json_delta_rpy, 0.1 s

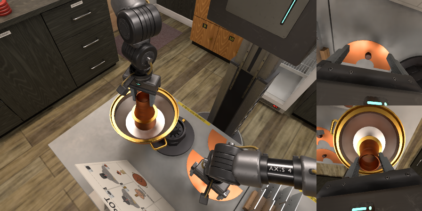R 494 -119 267, 0 0 -100, 46 -89 0, 54. L 479 208 65, 0 0 -100, 10 -100 0, 110. Base. Camera 732 226 809, -39 -44 -81, -75 66 1

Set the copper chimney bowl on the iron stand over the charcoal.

{"right": {"position": {"x": -12.2, "y": 10.8, "z": 3.5}, "rotation": {"roll": -0.1, "pitch": -0.1, "yaw": 3.9}, "grip": 0.35}}
